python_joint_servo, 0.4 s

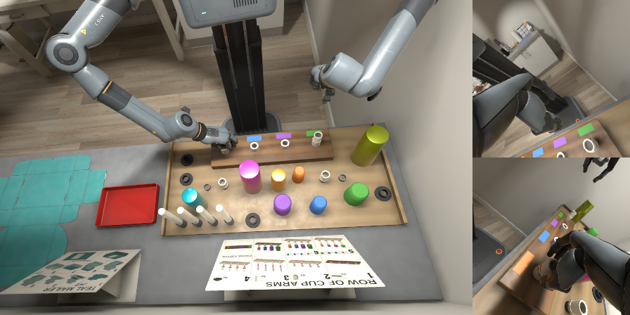R joints 58 63 -110 101 -46 16 89, 367 -104 103, 1 1 -100, -1 100 1, 43, tips 17 17 123, 26 77 125, 6 76 125, -13 40 66. L joints 49 81 -70 112 -76 95 39, 324 260 271, 2 -1 -100, 100 0 2, 42, tips 17 -17 123, 26 -76 124, 6 -77 125, -13 -40 67. Torso joints 822. Base. Camera 848 23 948, -44 -9 -89, 9 99 -14
right.servo_j([1.017, 1.095, -1.920, 1.764, -0.805, 0.272, 1.549])
right.gripper.move(0.043)
right.move_thumb(0.017, 0.017, 0.123)
right.move_index(0.026, 0.077, 0.125)
right.move_middle(0.006, 0.076, 0.125)
right.move_ring(-0.013, 0.040, 0.066)
left.servo_j([0.854, 1.419, -1.227, 1.947, -1.321, 1.656, 0.681])
left.gripper.move(0.042)
left.move_thumb(0.017, -0.017, 0.123)
left.move_index(0.026, -0.076, 0.124)
left.move_middle(0.006, -0.077, 0.125)
left.move_ring(-0.013, -0.040, 0.067)
torso.move(0.822)
base.move(0.000, 0.000, 0.000)

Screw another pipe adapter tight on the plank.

right.servo_j([1.108, 0.868, -1.871, 1.485, -0.899, 0.907, 1.037])
right.move_thumb(0.017, 0.018, 0.123)
right.move_index(0.027, 0.077, 0.125)
left.servo_j([0.854, 1.420, -1.227, 1.948, -1.321, 1.656, 0.682])
left.gripper.move(0.043)
left.move_thumb(0.018, -0.017, 0.123)
left.move_middle(0.006, -0.077, 0.124)
left.move_ring(-0.013, -0.040, 0.066)
